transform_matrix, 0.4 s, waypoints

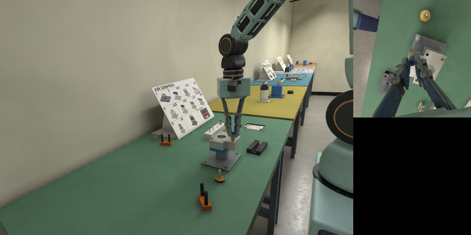R 341 -121 144, 0 0 -100, 83 56 0, 12. Base. Camera 115 488 400, 58 -76 -30, -80 -59 -8
matrix: -0.564 0.826 -0.005 0.341 0.826 0.564 0.000 -0.121 0.002 -0.004 -1.000 0.144; gripper: 0.012
base: 0.000 0.000 0.000

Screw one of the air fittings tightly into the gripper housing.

matrix: -0.564 0.826 -0.004 0.342 0.826 0.564 -0.001 -0.120 0.002 -0.004 -1.000 0.139; gripper: 0.000
